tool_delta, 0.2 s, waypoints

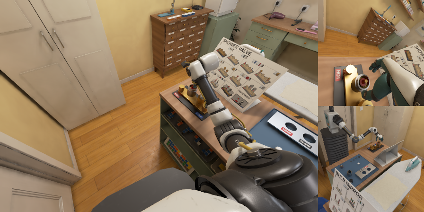R 215 512 609, 1 100 0, 11 0 99, 65, tips 15 7 124, 24 87 126, 6 87 126, -10 40 62, -21 39 56. Base. Head -25 50. Camera 643, 0 77 63, 100 0 0

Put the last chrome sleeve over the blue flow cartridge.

R499500484500501500499t500501500i500500500m500500500r500500504l500500503 B500500500 E504499
